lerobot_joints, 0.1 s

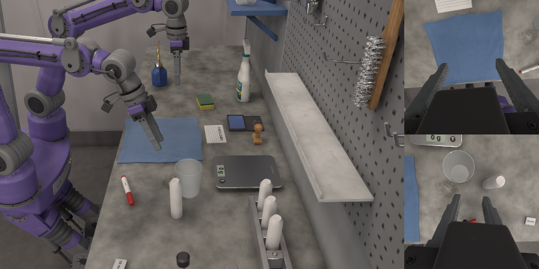R joints 13 -9 83 2 60 -10, 433 -275 213, 36 -8 -93, -6 -100 6, 36. L joints -18 20 61 -3 82 18, 481 26 276, 0 0 -100, 0 -100 0, 80. Torso joints 280. Camera 525 -1100 789, 3 83 -56, 100 -3 1
{"right_j1.pos": 12.9, "right_j2.pos": -9.2, "right_j3.pos": 83.5, "right_j4.pos": 2.4, "right_j5.pos": 60.2, "right_j6.pos": -10.2, "right_grip.pos": 45, "left_j1.pos": -17.6, "left_j2.pos": 20.2, "left_j3.pos": 61.5, "left_j4.pos": -2.5, "left_j5.pos": 82.3, "left_j6.pos": 17.8, "left_grip.pos": 100, "t1.pos": 280.0}

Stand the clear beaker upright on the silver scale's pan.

{"right_j1.pos": 6.3, "right_j2.pos": -11.2, "right_j3.pos": 88.7, "right_j4.pos": -1.7, "right_j5.pos": 52.1, "right_j6.pos": -1.5, "right_grip.pos": 45, "left_j1.pos": -17.6, "left_j2.pos": 20.2, "left_j3.pos": 61.5, "left_j4.pos": -2.5, "left_j5.pos": 82.2, "left_j6.pos": 17.8, "left_grip.pos": 100, "t1.pos": 280.0}
